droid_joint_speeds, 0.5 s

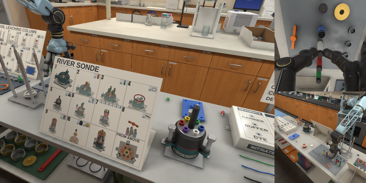R joints -32 64 -41 85 49 51 169, 820 83 93, 0 0 -100, -97 26 0, 8, tips 0 -17 175, 30 103 174, 0 15 177, -30 95 177. Torso joints 605. Base. Camera 3 -413 480, 86 6 -51, 11 -99 6

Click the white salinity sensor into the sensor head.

[-0.01, -0.03, -0.01, 0.01, -0.02, 0.02, 0.01, 1.00, 0.000, 0.000, 0.000, 0.000, 0.000, 0.000, 0.000, 0.000, 0.000, 0.000, 0.000, 0.000, 0.000, 0.000, 0.000, 0.000]
